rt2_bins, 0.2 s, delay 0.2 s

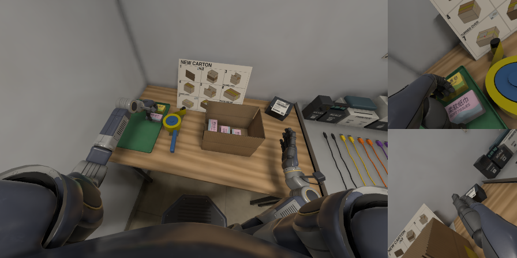R 409 -325 933, 73 68 0, 68 -73 0, 29, tips 55 104 75, 26 143 96, 5 153 102, -18 145 97, -40 123 85. L 610 287 825, 7 -1 -100, -99 15 -7, 66, tips 15 -7 124, 21 -87 126, 4 -87 126, -12 -88 122, -27 -90 109. Base. Head 3 56. Camera 104 5 1435, 56 3 -83, 6 -100 0

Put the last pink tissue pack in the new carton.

0 128 128 128 128 128 128 177 128 128 128 128 128 128 128 128 128 128 128 128 128 128 128 127 128 122 128 128 128 79 128 128 128 128 128 128 128 128 128 128 128 128 128 128 128 128 128 128 128 128
